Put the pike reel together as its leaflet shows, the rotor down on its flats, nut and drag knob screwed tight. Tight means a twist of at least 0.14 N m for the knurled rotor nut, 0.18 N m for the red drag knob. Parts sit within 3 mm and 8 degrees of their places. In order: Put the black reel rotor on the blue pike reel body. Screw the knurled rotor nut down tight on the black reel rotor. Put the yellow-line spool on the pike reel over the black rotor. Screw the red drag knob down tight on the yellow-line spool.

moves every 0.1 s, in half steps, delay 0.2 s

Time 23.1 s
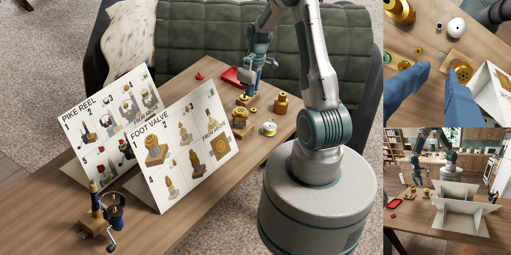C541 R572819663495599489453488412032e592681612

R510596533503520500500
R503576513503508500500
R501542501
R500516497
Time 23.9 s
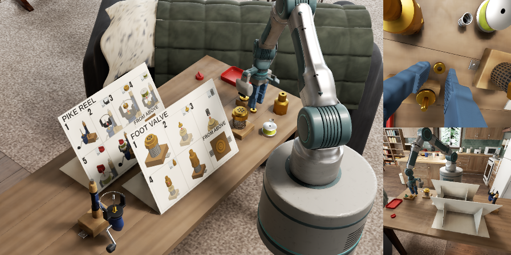C541 R578844677492599491433488426032e593702629

hold
R497496497
R496498496
hold
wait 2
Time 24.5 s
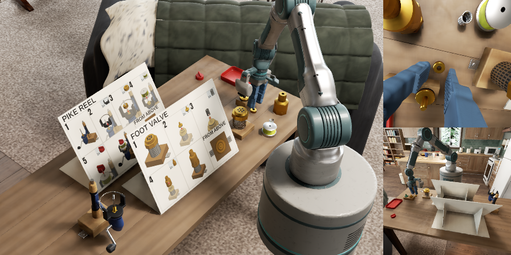C541 R577844677492599491434488426032e593702629

R503518497
R503540497
R502544496
R499530499
R500512497
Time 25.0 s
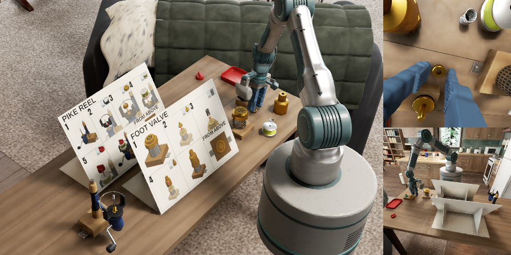C541 R578851677492599491434488426032e593706632

R500502497
hold
R500498497500500500468
hold
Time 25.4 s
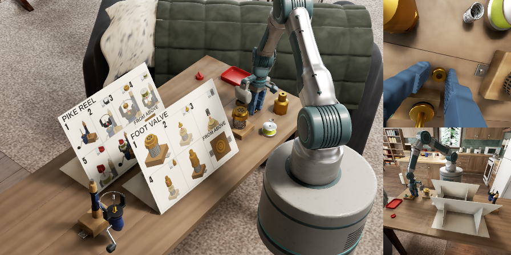C541 R578853677492599491434488426032e592708633

hold
hold
hold
hold
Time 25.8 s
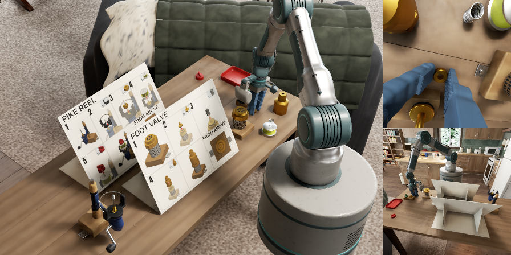C541 R578853677492599491434488426024e592708633

R500468497
R497436494
R490400480
R482388457
R468386432
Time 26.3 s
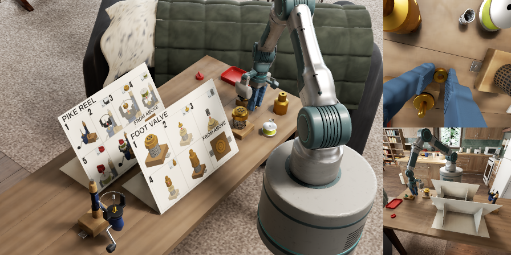C541 R577845676492599492434489426024e593703630

R458394414
R453406403
R451414396
R449426390
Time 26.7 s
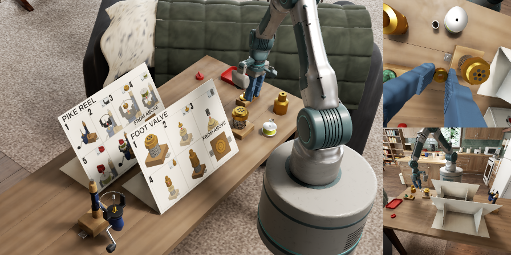C541 R571823662493599492433489426024e591684615

R443436387
R436444385
R432450386
R428458385
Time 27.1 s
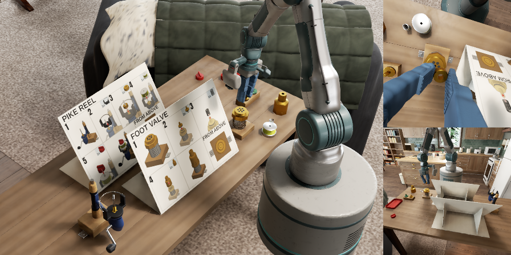C541 R560809641493599492433489426024e588670596

R424466383
R417474381
R413480382499502501500
R407492385497508503500
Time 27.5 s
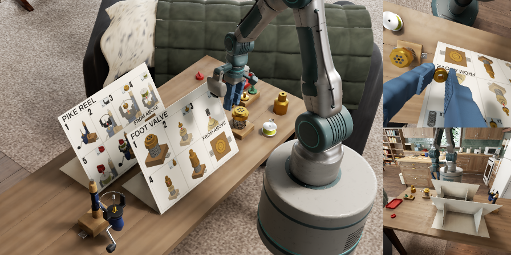C541 R545801618493599492433490426024e586663578

R406500388497514503500
R401504392497520503500
R400504397497524503500
R399504398497528503500
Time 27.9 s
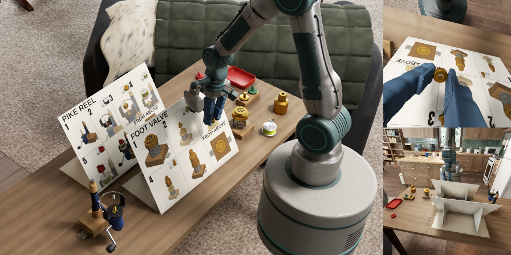C541 R527800595493599493429490431024e580661567

R399502399497532503500
R399498398498534503500
R401496397497534505500
R403492396497534505500
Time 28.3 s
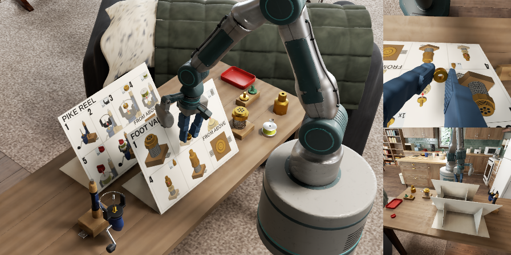C541 R507801575491599494416490447024e570663560

R405488397498536504500
R404484395498536504500
R405484393499534504500
R404484393499532504500
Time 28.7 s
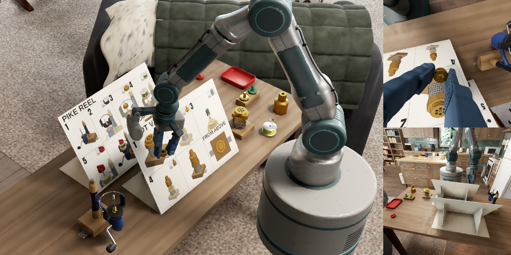C541 R487800555489599497406488469024e561666551

R406484392497530503500
R409482391498528502500
R414480393500526502500
R430484409500520502500
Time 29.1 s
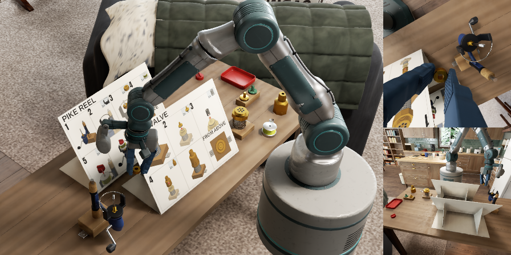C541 R468797533487599499401487490024e552672541

R450492433498512504500
R474510464498506504500
R492524488
R502522500
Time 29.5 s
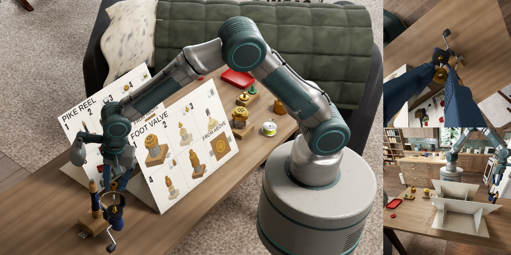C541 R455795517487599501401487503024e543679532

hold
R502496500500500500500
hold
hold
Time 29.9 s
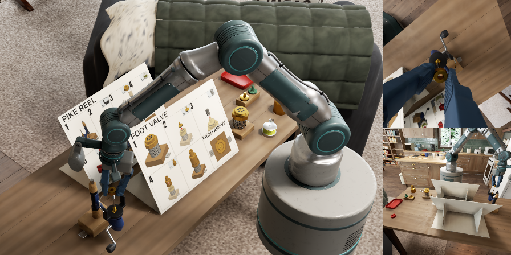C541 R454799516486599500401486503024e541681531

R504506502
R506514502
R506524504
R504532502
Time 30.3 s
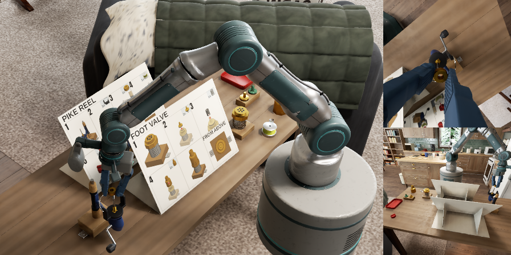C541 R454800516486599500401486503024e541682531

R504538500
R502540498
R502538498
R504534500
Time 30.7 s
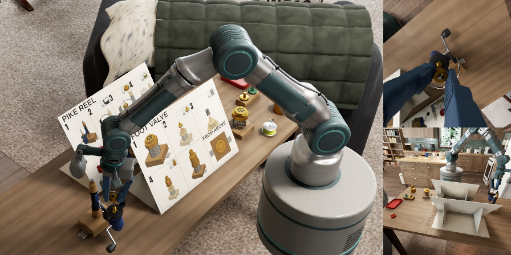C541 R455807516486599500401486503024e538684531

R504520500
hold
hold
hold
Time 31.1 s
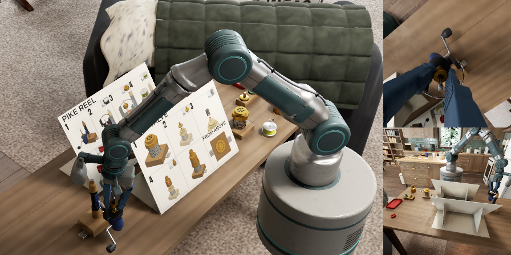C541 R454813516486599500401486503024e535687530

hold
hold
R506496502
R506496504
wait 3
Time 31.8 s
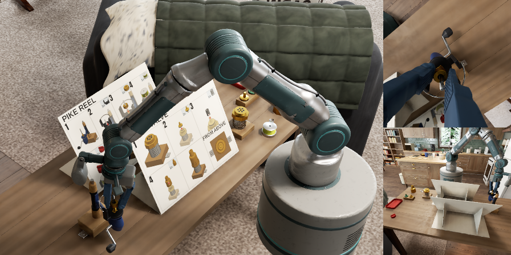C541 R455813517486599500401486503024e535687530

hold
R502500500
R504504500
R504506500
R504508500
R504508498
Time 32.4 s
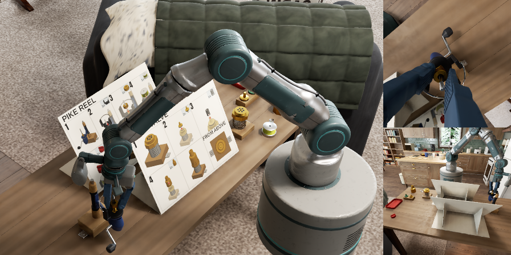C541 R455814517486599500401486503024e535688530

R506510498
R506510500
R506510500
R506512500
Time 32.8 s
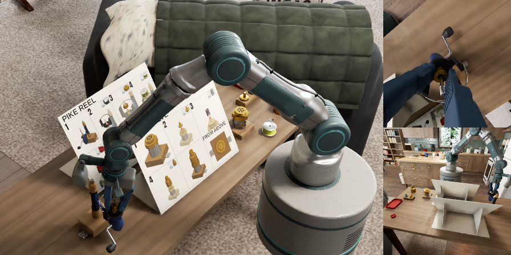C541 R455816517486599501401486503024e534688530

R506510498
R506506498
hold
hold
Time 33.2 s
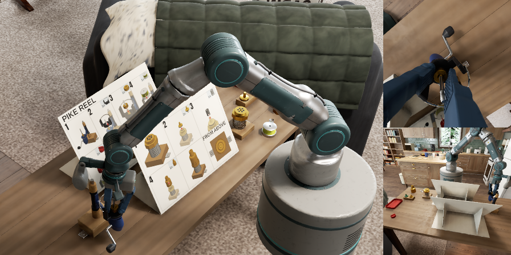C541 R455818517486599500401486503024e533690530

R508502504500544500500
R510502508500590498500
R511502511500618498500
R514502510500622500515
